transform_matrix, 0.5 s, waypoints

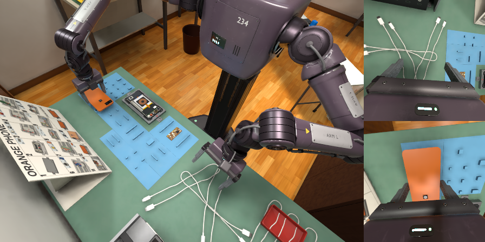R 508 -407 35, 0 0 -100, -100 -2 0, 81. L 451 223 126, 39 -15 -91, -3 -99 15, 110. Base. Camera 676 269 719, -43 -35 -83, -69 72 6
right matrix: 0.020 -1.000 0.003 0.508 -1.000 -0.020 0.001 -0.407 -0.001 -0.003 -1.000 0.035; gripper: 0.081
left matrix: 0.918 -0.030 0.395 0.451 0.033 -0.988 -0.152 0.223 0.395 0.152 -0.906 0.126; gripper: 0.110
base: 0.000 0.000 0.000

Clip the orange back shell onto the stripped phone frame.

right matrix: 0.020 -1.000 0.004 0.425 -1.000 -0.020 0.000 -0.296 0.000 -0.004 -1.000 0.056; gripper: 0.072
left matrix: 0.918 -0.030 0.395 0.451 0.034 -0.988 -0.152 0.223 0.395 0.153 -0.906 0.126
